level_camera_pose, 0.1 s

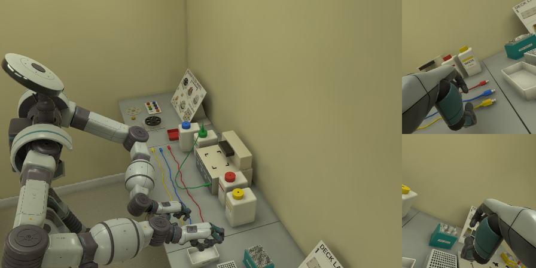R 51 1158 919, 54 84 5, 84 -54 6, 16, tips 24 32 133, 26 84 135, 9 54 93. L -99 1333 1189, 35 94 5, -83 33 -44, 16, tips 24 -33 133, 26 -83 135, 9 -55 93. Base. Camera 1394, 0 56 83, 100 0 0
R513789480554584505584446506016t500500500i500500500m500500500 L475833547535594505417533456016t500500500i500500500m500500500 B500500500

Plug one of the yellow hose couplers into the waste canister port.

L476838546536593504416534457016i499500500
